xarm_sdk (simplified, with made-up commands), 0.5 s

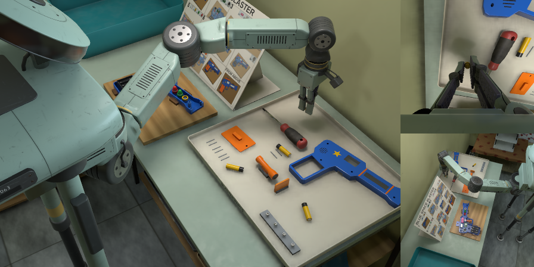R 838 -108 74, 0 0 -100, -99 -11 0, 12. Base. Camera -41 -734 1004, 43 56 -71, 78 -62 -3
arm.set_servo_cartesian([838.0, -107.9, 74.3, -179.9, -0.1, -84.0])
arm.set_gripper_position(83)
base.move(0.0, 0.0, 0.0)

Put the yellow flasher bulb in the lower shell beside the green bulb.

arm.set_servo_cartesian([807.3, -66.7, 109.5, -180.0, 0.0, -83.5])
arm.set_gripper_position(0)
